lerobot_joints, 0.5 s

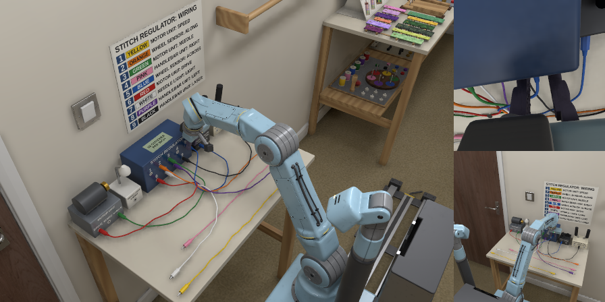R joints 9 28 3 76 -20 74 -28, 647 -73 939, 24 0 -97, 0 -100 0, 20. Torso joints 310. Base. Camera -134 749 1939, 44 -59 -67, -80 -59 -1
{"j1.pos": 9.4, "j2.pos": 27.7, "j3.pos": 2.7, "j4.pos": 75.8, "j5.pos": -20.2, "j6.pos": 74.2, "j7.pos": -28.1, "grip.pos": 27, "t1.pos": 310.5, "forward.pos": 0.0, "left.pos": 0.0, "turn_left.pos": 0.0}

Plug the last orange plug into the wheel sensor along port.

{"j1.pos": 9.5, "j2.pos": 22.8, "j3.pos": 0.0, "j4.pos": 77.1, "j5.pos": -21.8, "j6.pos": 77.6, "j7.pos": -23.5, "grip.pos": 27, "t1.pos": 310.4, "forward.pos": 0.0, "left.pos": 0.1, "turn_left.pos": 0.0}
